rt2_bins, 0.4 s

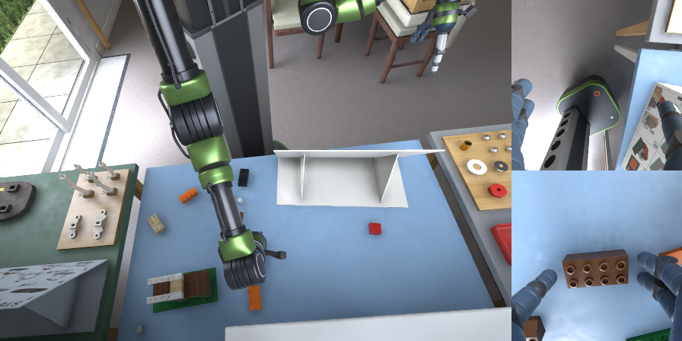R 438 -323 21, 0 0 -100, 71 -70 0, 84, tips 0 -51 146, 12 50 147, -12 50 147. L 328 441 272, 0 0 -100, 82 -58 0, 126, tips 0 75 145, 12 -74 147, -12 -74 147. Base. Camera 634 -374 863, -46 24 -86, 60 79 -10

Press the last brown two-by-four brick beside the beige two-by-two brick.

0 129 129 128 129 127 128 85 128 128 128 128 128 128 128 128 128 128 128 128 128 128 128 0 128 128 128 128 128 128 128 128 128 128 128 128
